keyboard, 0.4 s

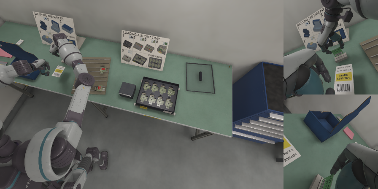R -773 1020 862, 0 98 18, -100 -1 2, 34, tips 21 20 153, 22 94 155, 8 55 88. L -784 947 634, -1 100 0, 21 0 -98, 6, tips 24 -39 133, 26 -77 135, 9 -55 93. Base. Camera 1112, -1 91 41, 100 1 0

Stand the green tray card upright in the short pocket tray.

R> d38 r54 s24 i1 e1 x4
